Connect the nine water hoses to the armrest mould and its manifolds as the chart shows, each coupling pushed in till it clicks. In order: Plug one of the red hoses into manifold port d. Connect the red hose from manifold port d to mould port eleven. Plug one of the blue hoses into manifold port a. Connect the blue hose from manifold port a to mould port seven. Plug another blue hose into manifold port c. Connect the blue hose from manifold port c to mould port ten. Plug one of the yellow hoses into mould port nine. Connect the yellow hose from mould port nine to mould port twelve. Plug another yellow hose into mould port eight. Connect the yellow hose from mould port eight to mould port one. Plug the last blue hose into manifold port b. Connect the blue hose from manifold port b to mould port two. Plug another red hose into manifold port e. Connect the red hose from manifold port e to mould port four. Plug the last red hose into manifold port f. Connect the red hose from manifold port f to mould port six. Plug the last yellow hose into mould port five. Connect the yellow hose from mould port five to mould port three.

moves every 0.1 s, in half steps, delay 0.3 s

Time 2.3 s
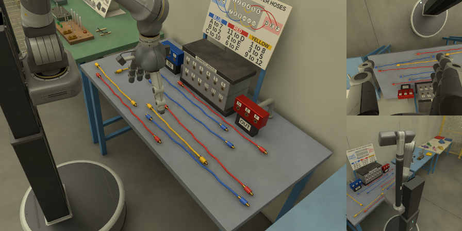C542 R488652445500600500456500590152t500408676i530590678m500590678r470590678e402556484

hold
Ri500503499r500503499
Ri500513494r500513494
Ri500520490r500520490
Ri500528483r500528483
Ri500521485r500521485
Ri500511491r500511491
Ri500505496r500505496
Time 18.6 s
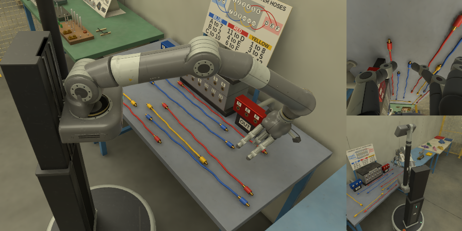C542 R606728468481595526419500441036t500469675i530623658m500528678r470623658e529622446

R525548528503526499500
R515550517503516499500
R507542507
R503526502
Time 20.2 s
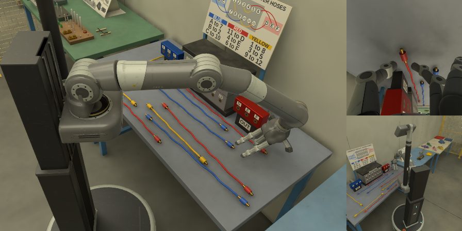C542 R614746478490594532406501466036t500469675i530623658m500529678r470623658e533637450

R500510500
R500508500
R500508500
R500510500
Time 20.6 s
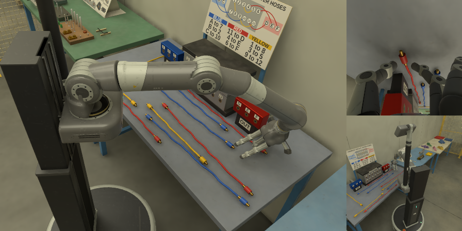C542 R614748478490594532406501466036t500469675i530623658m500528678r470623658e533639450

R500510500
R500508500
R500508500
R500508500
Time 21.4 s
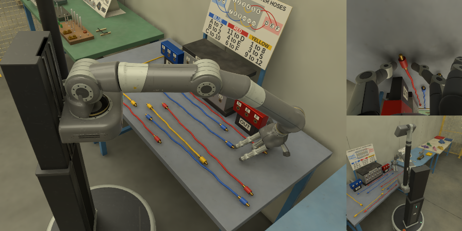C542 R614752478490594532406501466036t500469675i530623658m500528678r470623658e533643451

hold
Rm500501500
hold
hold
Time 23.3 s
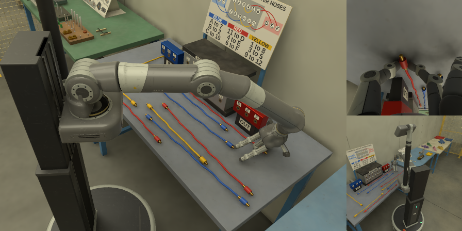C542 R614752478490594532406501466017t500478675i530622659m500518678r470622659e533643451

Rt500524489i500495504m500468482r500495504
Rt500519492i500496503m500472486r500496503
Rt500514494i500494504m500471484r500494504
Ri500497502m500469482r500498502
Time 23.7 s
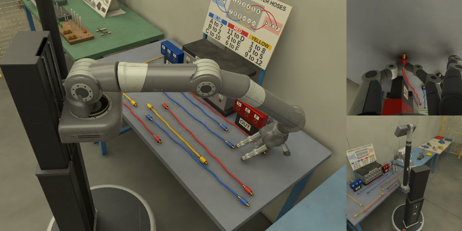C542 R614751478490594533406502467000t500488671i530612667m500511675r470612667e533642451

hold
R498504499i500499501m500468482r500499500
R500490500500500500500r500499500
R502472494t500514494m500471483
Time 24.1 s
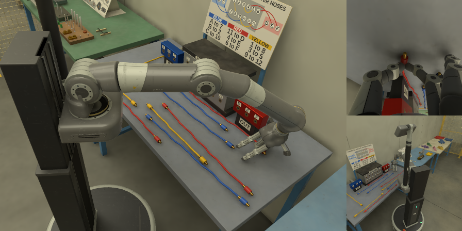C542 R614751478490594533406502467000t500489671i530608670m500512676r470610669e533642451

R503458485i500501499m500473484
R503462466t500517493m500474485r500506496
R506478447t500518492m500473484
R505492448t500497504i500517486m500503504r500522483
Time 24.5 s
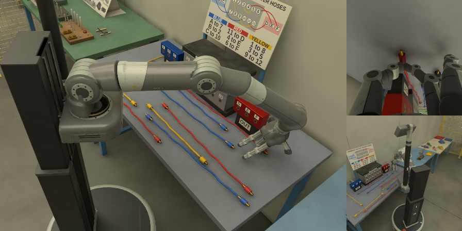C542 R615745476490594533406502467000t500489672i530607671m500506674r470603674e532637450

R503500473t500497504r500521484
Rt500499503m500501503
Rt500503501m500498501
Rt500505500i500502499
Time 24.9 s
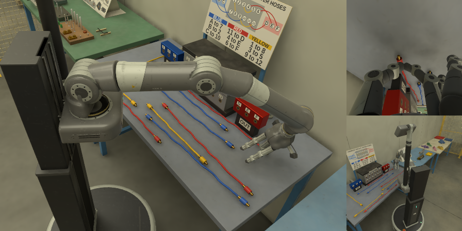C542 R616743467490594533406502467000t500487675i530619661m500508677r470616664e532637445

Rt500507497i500499502m500488495r500500499
R500498500t500503498i500498502m500493496
Rt500492499i500499501m500506498r500502498
R500496500t500482500i500501499m500519500
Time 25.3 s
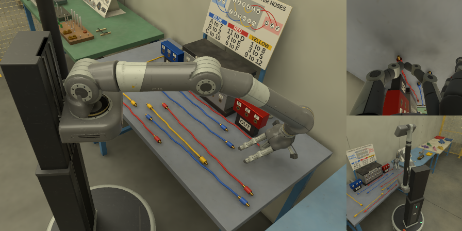C542 R616743467490594533406502467000t500489676i530625657m500508679r470623658e532637446

R500494500t500481501m500521501r500505496
R500490500r500505496
R500486500t500493500r500503497
R500476500r500501499
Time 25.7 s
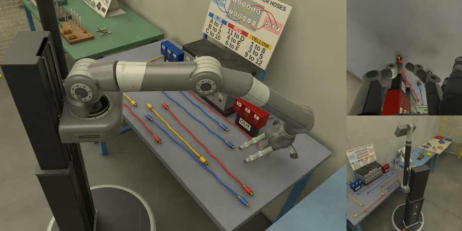C542 R616742468490594533406502467023t500476676i530624657m500522678r470622659e532636446

R500462500r500501499
R499464502
R499476502
R500488500
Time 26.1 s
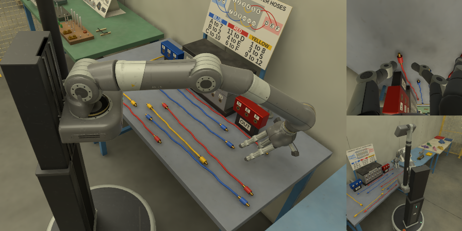C542 R616736467490594533406502467037t500469676i530625657m500529678r470623659e532632446

hold
hold
hold
R500484500
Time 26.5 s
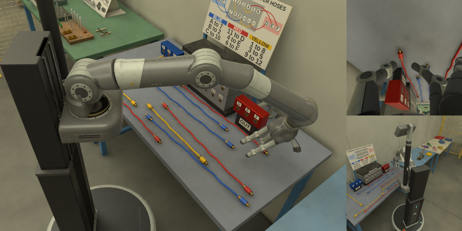C542 R616733468490594533406502467037t500469676i530625657m500529678r470623659e531630446

R499474504500502500500
R502490523500512500500
R503522543501522503500
R504548538499520502500
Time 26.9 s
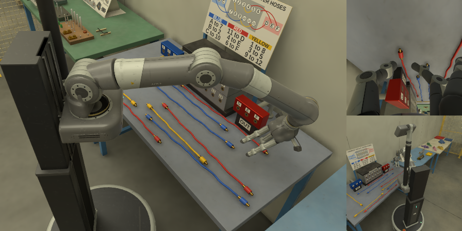C542 R616730468491594533406502467037t500469676i530625657m500529678r470623659e531628446

R501560520500512500500
R500550507
R502530501501502498500
R500512500
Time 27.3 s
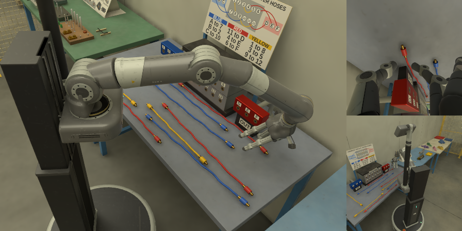C542 R616739475494594534402501480037t500469676i530625657m500529678r470623659e532631450

R498504499
hold
hold
hold
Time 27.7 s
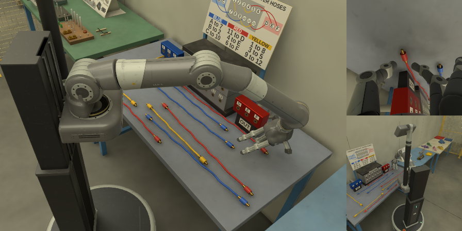C542 R616743475495594534402501481037t500469676i530625657m500529678r470623659e532633449

hold
R500508500
R502518501
R502530501499502502500
R502534501
R502532501
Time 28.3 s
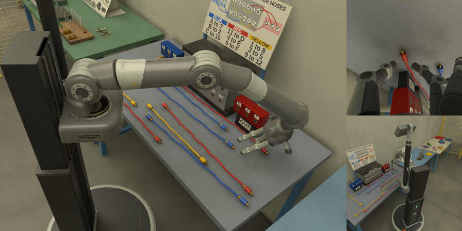C542 R616744475495594534402501481037t500469676i530625657m500529678r470623659e532635450

R500524500
R500516500
R500508500
R500504500
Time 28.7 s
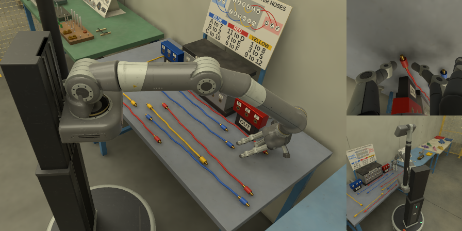C542 R617751475494594534402500481037t500469676i530625657m500529678r470623659e533641450

hold
hold
Rt500505500m500495500
hold
Rt500505500m500495500
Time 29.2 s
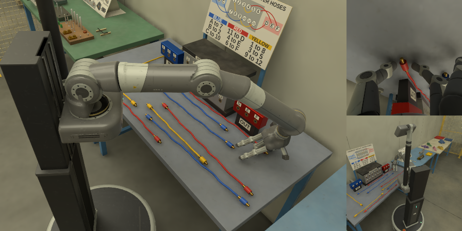C542 R617752476494594534402501482037t500469676i530625657m500529678r470623659e533642450

Rt500505500m500495500
Rt500505500m500495500
Rt500505500m500495500
Rt500505500m500495500
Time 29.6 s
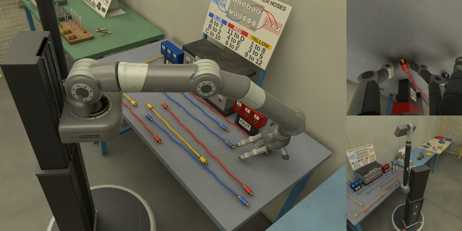C542 R617752476494594534402501482027t500473676i530625657m500524678r470623659e533642450

Rt500505500m500495500
Rt500502500m500499500
Rt500510496i500497503m500484493r500500499
Rt500519491i500493506m500469485r500497503
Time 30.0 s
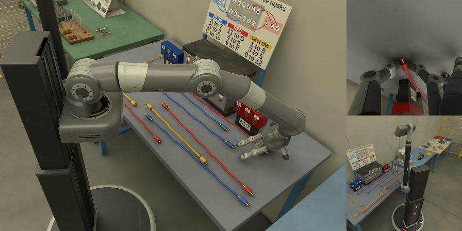C542 R617752476495594534402501482019t500478676i530625657m500519679r470623659e533642450

Rt500527487i500493506m500460477r500493506
Ri500492506m500462479r500492506
Rt500526488i500492506r500492506
Ri500492506r500493505
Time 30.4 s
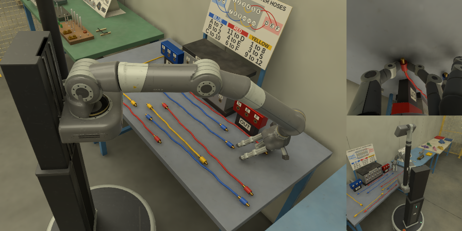C542 R617752476494594534402501482012t500480675i530619662m500516677r470619662e533642450

Ri500492505r500493504
Ri500492505r500494504
R500496500i500493504r500495503
R500486500i500492504r500494503
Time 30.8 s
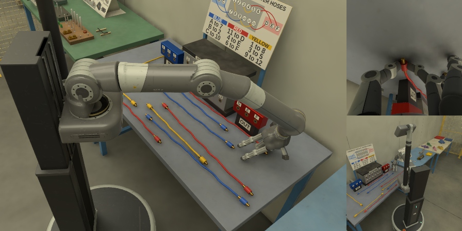C542 R617752476494594534402501481012t500481675i530610669m500516677r470609669e533642450

R498472496t500523489i500493504m500465481r500496502
R493460486t500518492i500492504m500472486r500495503
R486464467t500513495i500492504m500480492r500493503
R480478451t500512495i500495502m500481492r500495502
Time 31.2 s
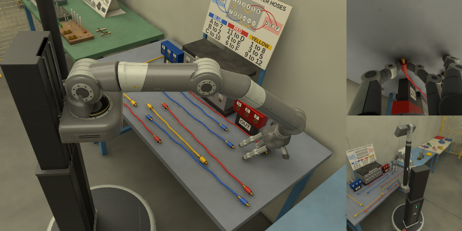C542 R617750475494594534402501482012t500481675i530601674m500516677r470602673e533639450

R475494443t500511496i500497501m500483493r500498501e491468463
R475506443r500498501e493480460
R481520456
R491532477i500501500r500499500
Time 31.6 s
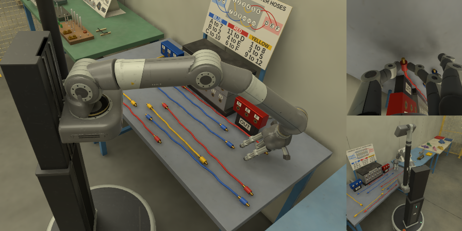C542 R613745466495594534402501482013t500480675i530594677m500516678r470596676e531630444

R496532495
R498522499r500499500
R498512499
Rt500513495m500480491
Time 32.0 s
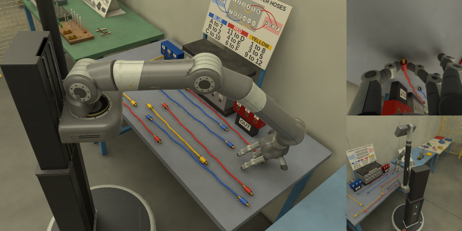C542 R610750460494594534402501481013t500480675i530594677m500516678r470595676e531631440

Rt500515494m500476489r500501500
Rt500518492m500472486
Rt500521491m500468484
R500502500t500511496m500483493r500499500
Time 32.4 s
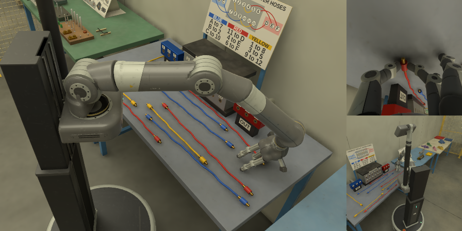C542 R610751460494594533402500482013t500480675i530595677m500516677r470594677e531633441

R500500500t500499500i500501500m500501500
R500498500t500498500i500501500m500502500
R500496500t500497500i500500499m500503500
R500492500t500496500i500499500m500503500
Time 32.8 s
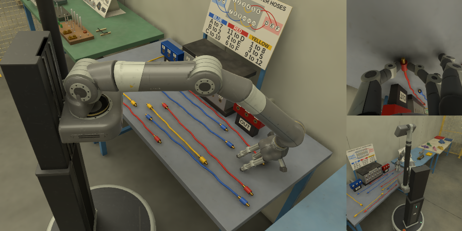C542 R610751460493594533402500482014t500480675i530595677m500517678r470594677e531633441

R500488500t500492500i500508496m500509500r500509496
R500478500t500492500i500519489m500509500r500519489
R499464502i500522486r500520489
R500462500i500518487m500504500r500518488
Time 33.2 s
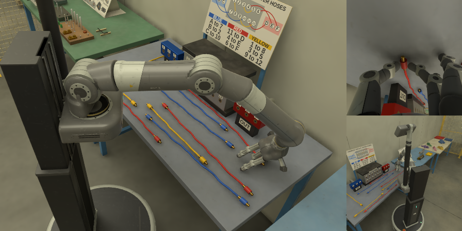C542 R610750459494594534402501482023t500475675i530597676m500521678r470596676e531631440

R500472500i500512491r500513490
R500486500i500507494r500506495
Ri500504497r500503497
Ri500502498r500505496
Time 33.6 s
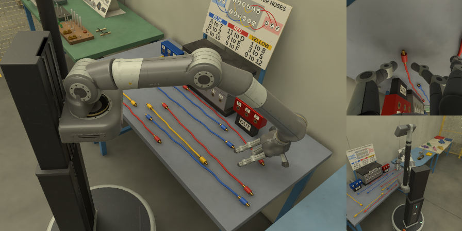C542 R610743459494594534402501482036t500470675i530620661m500529678r470618663e530626441

Ri500501499r500504496
hold
Ri500504496r500502498
Ri500505496
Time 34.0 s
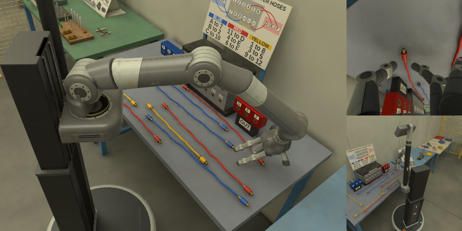C542 R610742460494594534402501481036t500470675i530622659m500529678r470622659e530625441

R499500502498500499500i500504496m500499500
R498500506494498498500t500506499i500501499m500489497r500498502
R498500511485494497500t500502500i500501499m500497500r500501500
R495500516477490495500t500506499i500499501m500491498r500499501
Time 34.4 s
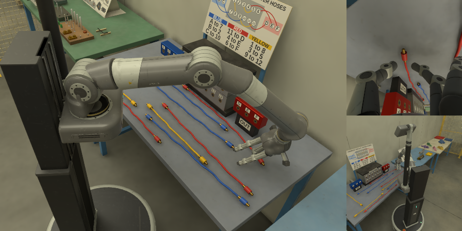C542 R610742460494594533402501482036t500470675i530624658m500529678r470624657e530625441

R494498520471490493500t500516495i500494505m500479492r500495504
R495498518468488491500t500501500i500500499m500498500r500500499
R495498518470488490500t500497502i500502498m500508503r500505496
R495500516476492494500r500505496
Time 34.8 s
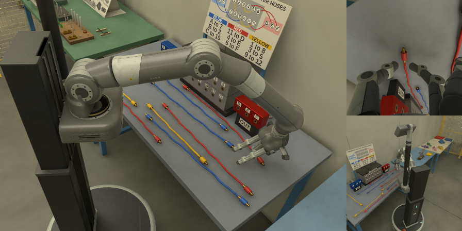C542 R609742462496598518403501475017t500477674i530623659m500516675r470621660e529620450

R495498511482494495500r500505496
R497500508486496496500m500503501r500504496
R499500504492498497500r500503497
Rt500499500r500503497
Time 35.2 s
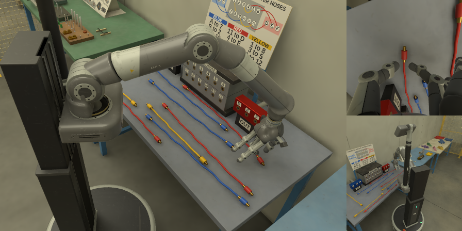C542 R608742465501600500405501468026t500474676i530625657m500523677r470622660e526616463

Rr500504496
hold
hold
R498510503
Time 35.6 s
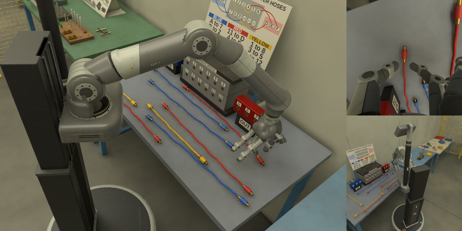C542 R608742466502600497405501467028t500473676i530625657m500524678r470622660e526616465

R498520503
R498532503500498500500e506518494
R498536503
R498532503
R501524503
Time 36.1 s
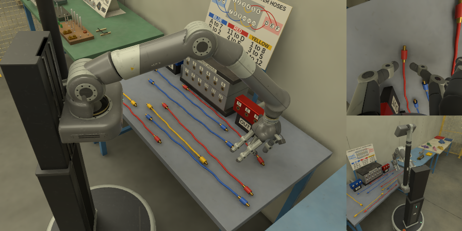C542 R608745466502600497406501467028t500473676i530625657m500524678r470622659e527618465

R502518501
R500510500
R498504499
hold
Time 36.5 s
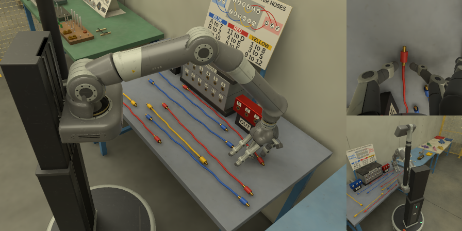C542 R607752467502600497406501467028t500473676i530625657m500524678r470622659e528622465

hold
R498504499501500498500t500505500m500496500r500503497
R498504499502500497500
R501504498502500494500
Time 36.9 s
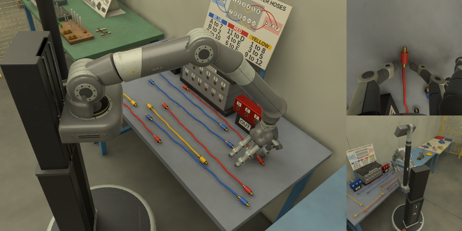C542 R607752467502600497406501467028t500473676i530625657m500524678r470622659e528622465

R503506499503500492500t500505500m500496501
R500506500503500492500t500505500
R500508500503500492500t500505500m500497501
R500508500t500505500m500496501
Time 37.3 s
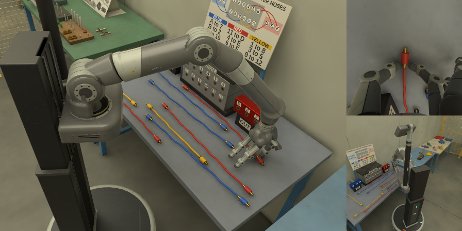C542 R607753467506600499406505466019t500478676i530625657m500520677r470621660e528620464

Rt500505500
Rt500505500m500497501
Rt500504498m500495498r500503497
Rt500513494i500495505m500479491r500500499
